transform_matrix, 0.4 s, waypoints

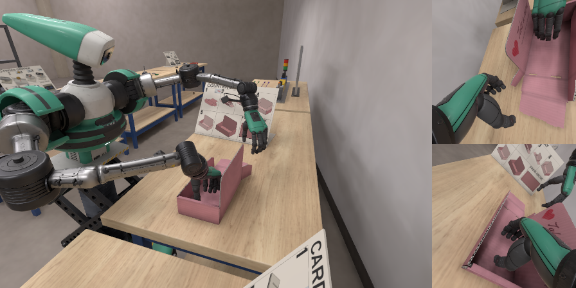R 535 -86 38, 0 0 -100, 4 100 0, 51, tips 15 14 124, 21 80 125, 4 80 125, -13 81 122, -28 82 109. L 629 183 108, -14 15 -98, -66 73 21, 67, tips 15 -6 124, 21 -88 125, 4 -88 125, -13 -88 122, -28 -90 109. Base. Camera 771 -630 497, -30 85 -43, 95 32 -1
right matrix: -0.999 0.038 -0.003 0.535 0.038 0.999 0.003 -0.086 0.003 0.003 -1.000 0.038; gripper: 0.051; thumb: 0.015 0.014 0.124; index: 0.021 0.080 0.125; middle: 0.004 0.080 0.125; ring: -0.013 0.081 0.122; little: -0.028 0.082 0.109
left matrix: -0.742 -0.656 -0.137 0.629 -0.670 0.726 0.153 0.183 0.000 0.205 -0.979 0.108; gripper: 0.067; thumb: 0.015 -0.006 0.124; index: 0.021 -0.088 0.125; middle: 0.004 -0.088 0.125; ring: -0.013 -0.088 0.122; little: -0.028 -0.090 0.109
base: 0.000 0.000 0.000

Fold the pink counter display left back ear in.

right matrix: -0.999 0.037 -0.001 0.534 0.037 0.999 0.003 -0.086 0.001 0.003 -1.000 0.032; gripper: 0.057; thumb: 0.015 0.011 0.124; index: 0.021 0.083 0.125; middle: 0.004 0.083 0.125; ring: -0.013 0.084 0.122; little: -0.028 0.085 0.109
left matrix: -0.742 -0.656 -0.137 0.628 -0.670 0.726 0.153 0.183 0.000 0.205 -0.979 0.108; gripper: 0.066; index: 0.021 -0.087 0.125; ring: -0.013 -0.089 0.122; little: -0.028 -0.091 0.109
